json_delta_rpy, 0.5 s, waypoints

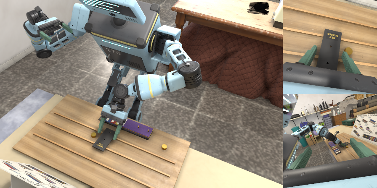R 381 -208 1081, 34 94 -7, 94 -34 -4, 110. L 611 174 794, 63 -4 -77, -6 -100 0, 72. Camera 1271 534 1723, -71 -23 -67, -38 92 8

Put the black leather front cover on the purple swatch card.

{"right": {"position": {"x": 0.0, "y": 0.3, "z": -1.2}, "rotation": {"roll": 0.0, "pitch": 0.0, "yaw": -0.1}}, "left": {"position": {"x": -0.1, "y": -0.1, "z": -7.3}, "rotation": {"roll": -0.4, "pitch": 0.2, "yaw": 0.0}, "grip": 0.25}}
